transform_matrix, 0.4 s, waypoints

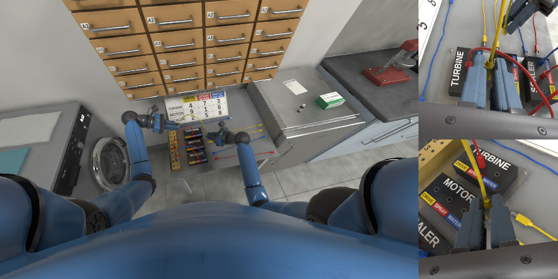R 531 -21 93, 46 69 -56, 83 -56 1, 12. L 551 154 170, 12 -87 -49, -99 -13 -1, 12. Base. Camera 97 -2 794, 50 -2 -86, -4 -100 0
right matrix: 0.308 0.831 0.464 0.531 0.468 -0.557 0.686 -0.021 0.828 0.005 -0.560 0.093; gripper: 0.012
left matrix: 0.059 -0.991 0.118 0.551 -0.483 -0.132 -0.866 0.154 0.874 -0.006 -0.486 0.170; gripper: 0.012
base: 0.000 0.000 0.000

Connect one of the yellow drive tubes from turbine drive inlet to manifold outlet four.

right matrix: 0.205 0.779 0.593 0.547 0.268 -0.627 0.731 0.059 0.941 0.009 -0.337 0.083; gripper: 0.000
left matrix: 0.051 -0.985 0.166 0.521 -0.282 -0.173 -0.944 0.195 0.958 0.001 -0.287 0.102; gripper: 0.000
